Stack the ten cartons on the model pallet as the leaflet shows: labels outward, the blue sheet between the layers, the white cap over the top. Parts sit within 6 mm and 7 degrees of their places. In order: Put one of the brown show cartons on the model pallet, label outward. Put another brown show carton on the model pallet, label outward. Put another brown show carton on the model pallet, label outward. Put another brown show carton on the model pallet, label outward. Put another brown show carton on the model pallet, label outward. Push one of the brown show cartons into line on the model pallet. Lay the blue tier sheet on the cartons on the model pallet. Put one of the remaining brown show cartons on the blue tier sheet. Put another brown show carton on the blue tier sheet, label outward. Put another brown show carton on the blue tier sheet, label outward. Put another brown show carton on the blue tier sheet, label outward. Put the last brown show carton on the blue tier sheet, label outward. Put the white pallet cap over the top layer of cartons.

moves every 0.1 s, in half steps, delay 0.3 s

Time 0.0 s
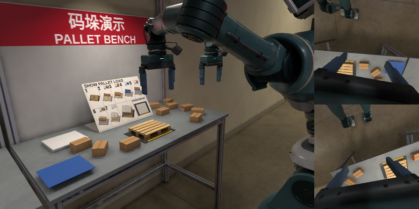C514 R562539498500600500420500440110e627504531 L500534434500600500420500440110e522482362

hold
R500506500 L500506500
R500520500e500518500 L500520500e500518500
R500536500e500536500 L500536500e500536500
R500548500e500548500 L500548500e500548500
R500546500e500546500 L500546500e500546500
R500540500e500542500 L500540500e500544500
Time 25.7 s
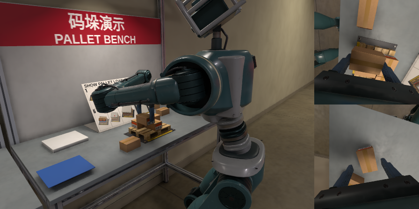C514 R565592591500600500470500405081e629521557 L481583499500600500430500571082e452539431

R493512500500498500490 L504534498
R493520500 L502546497
R493528500500498500491 L501548498
R496532499 L503540502
R500532500 L505528503
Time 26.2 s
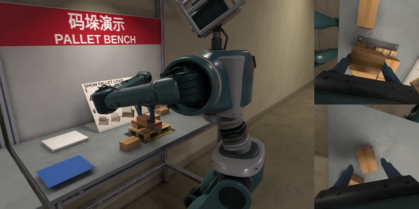C514 R564594591500600500470500404072e628521558 L482587498500600500430500571082e452542430

R502528501 L505514503
R499522502502500501495 L504508505
R500516500
R500510500
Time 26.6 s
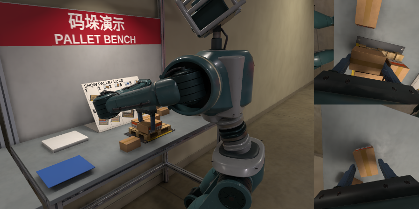C514 R563600591501600500471500404067e627521559 L482594498500600500430500571082e453545430

hold
hold
R500500500499500502488 L500502500500500500514
L500502500500500500506
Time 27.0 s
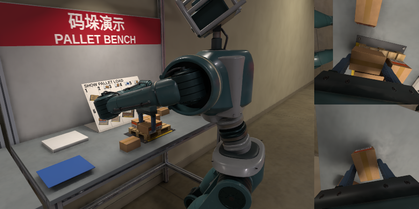C514 R563603591500600501471501404062e626521560 L483595499500600500430500571082e453545430

hold
hold
R500500500500500500494 L500496500502500501500
L500486500507500507500
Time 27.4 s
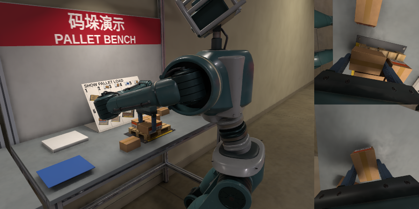C514 R563603591500600500471500404054e626521560 L483595499500600500430500571088e453545430

L500476500515500514500
L501476498520500518500
L500482500520500518500
L490490508513500513500
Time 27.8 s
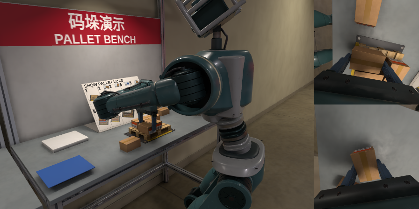C514 R563603591500600500471500404054e626521560 L483594499497600503430495571088e453545430

L485496516506500506500
L483498518
L487498516
L492500509
